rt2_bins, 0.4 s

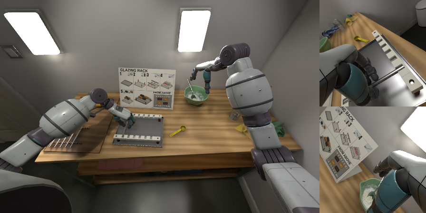R 741 -121 281, 0 0 -100, 82 57 0, 119, tips 21 -14 152, 30 130 154, 6 130 155. L 520 303 67, 0 0 -100, -9 100 0, 14, tips 22 -42 152, 33 -76 154, 9 -76 154. Base. Camera 110 13 726, 67 12 -73, 17 -99 0

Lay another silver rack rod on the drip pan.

0 128 128 128 128 128 128 0 128 128 128 128 128 128 128 128 128 128 128 139 128 128 128 216 128 129 129 128 127 128 128 127 128 128 128 128
